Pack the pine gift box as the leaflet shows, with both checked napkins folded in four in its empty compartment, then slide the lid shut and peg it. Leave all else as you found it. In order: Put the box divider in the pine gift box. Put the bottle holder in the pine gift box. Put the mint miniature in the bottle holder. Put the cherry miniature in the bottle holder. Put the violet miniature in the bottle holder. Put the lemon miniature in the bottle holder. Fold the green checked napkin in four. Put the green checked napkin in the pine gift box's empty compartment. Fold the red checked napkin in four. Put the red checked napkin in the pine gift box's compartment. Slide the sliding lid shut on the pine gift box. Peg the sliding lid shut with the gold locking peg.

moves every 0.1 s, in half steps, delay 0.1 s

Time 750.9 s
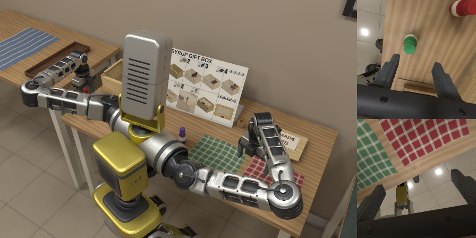C542 R565740454500600500568500427110e569690383 L386753571500600501551499586051e357695504

L496508496
hold
L500500500
hold
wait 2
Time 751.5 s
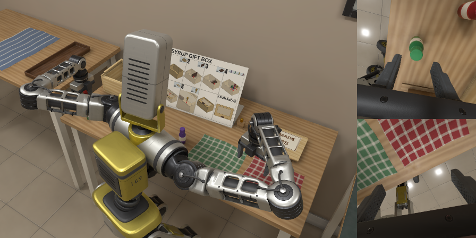C542 R565740455500600500568500427110e569690383 L384756569500600500551500586050e357696502

L499526501500500500492
L499550501500500500486
L499552501
L500542500
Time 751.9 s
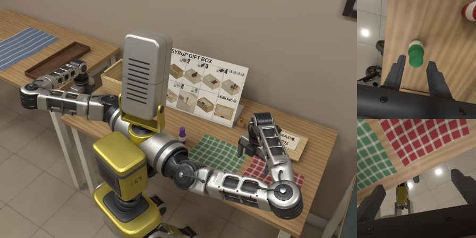C542 R565740455500600500568500427110e569690383 L384763569500600500551500586036e357697503

L500524500
hold
hold
L500500500500500500464
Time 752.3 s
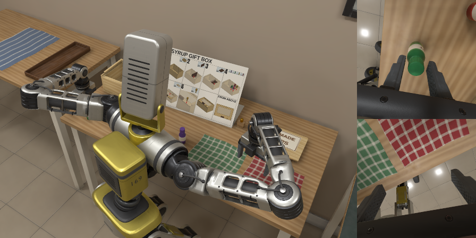C542 R565740455500600500568500427110e569690383 L384768569500600500551500586036e357697504

hold
hold
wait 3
L499464501e500500494
L501428504
